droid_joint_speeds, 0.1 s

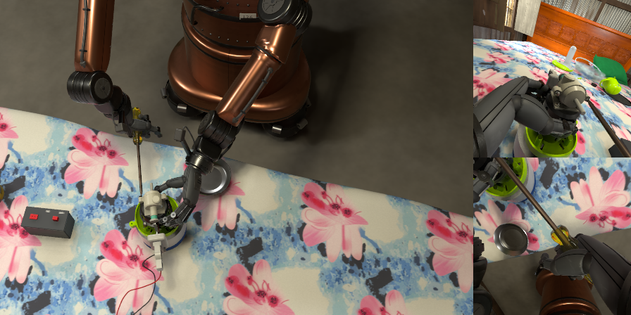R joints 4 81 -1 41 6 68 63, 592 -59 149, -33 84 -44, 17 -40 -90, 0, tips 26 44 97, 17 33 55, 5 33 55, -8 28 50. L joints 10 104 35 33 -31 -20 44, 774 -4 138, 56 -75 -34, -80 -59 -1, 56, tips 14 -4 105, 17 -72 105, 4 -72 106, -11 -76 102. Torso joints 8. Camera 1172 264 1273, -44 -11 -89, -25 97 1

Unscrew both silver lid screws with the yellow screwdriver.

[-0.27, -0.16, -0.30, 0.38, -0.25, -0.40, 0.26, 1.00, 0.000, 0.000, 0.000, 0.000, 0.000, 0.000, 0.000, 0.000, 0.000, 0.000, 0.000, 0.000, 0.00, 0.00, 0.00, -0.01, 0.00, 0.00, 0.00, 0.49, 0.000, 0.000, 0.000, 0.000, 0.000, 0.000, 0.000, 0.000, 0.000, 0.000, 0.000, 0.000, 0.000]
